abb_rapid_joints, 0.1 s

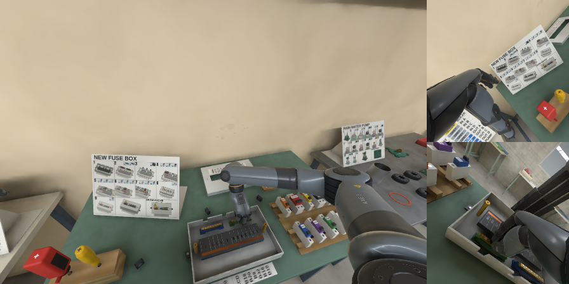R joints 52 57 -72 98 101 -95 -132, 433 -229 886, 0 3 -100, -100 -1 0, 0, tips 17 41 123, 24 55 124, 6 54 124, -13 42 61. L joints -21 73 49 122 90 -84 2, 430 466 1223, 0 0 -100, -97 26 0, 96, tips 17 13 122, 29 -106 123, 6 -107 125, -18 -107 121. Torso joints 756. Base. Head -14 34. Camera 136 -22 1529, 80 -20 -56, -25 -97 0
T_ROB_R: MoveAbsJ [52.3,56.7,-72.1,97.8,100.7,-95.4,-131.7], vmax, fine, tool0;
T_ROB_R: g_MoveTo 0.0;
T_ROB_R: Set_thumb [17.1,41.4,122.6];
T_ROB_R: Set_index [24.2,54.9,124.0];
T_ROB_R: Set_middle [5.6,54.3,123.7];
T_ROB_R: Set_ring [-13.4,41.6,60.6];
T_ROB_L: MoveAbsJ [-21.3,73.2,48.7,122.1,90.5,-84.1,1.6], vmax, fine, tool0;
T_ROB_L: g_MoveTo 96.0;
T_ROB_L: Set_thumb [16.9,12.7,121.9];
T_ROB_L: Set_index [29.1,-106.0,123.5];
T_ROB_L: Set_middle [5.6,-107.0,124.6];
T_ROB_L: Set_ring [-18.0,-107.0,121.0];
Set_torso [755.5];
Set_base [0.0,0.0,0.0];
Set_head [-14.4,34.3];

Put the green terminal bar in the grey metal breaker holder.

T_ROB_R: MoveAbsJ [53.6,58.3,-71.7,99.8,102.3,-96.3,-130.7], vmax, fine, tool0;
T_ROB_R: Set_thumb [17.6,42.4,122.0];
T_ROB_R: Set_index [24.4,53.7,123.3];
T_ROB_R: Set_middle [5.6,54.3,123.6];
T_ROB_R: Set_ring [-13.4,41.6,60.7];
T_ROB_L: MoveAbsJ [-21.2,73.4,48.9,122.0,90.7,-84.3,1.7], vmax, fine, tool0;
T_ROB_L: Set_thumb [16.8,12.6,122.0];
T_ROB_L: Set_middle [5.6,-106.9,124.6];
Set_torso [753.3];
Set_base [0.1,0.0,0.0];
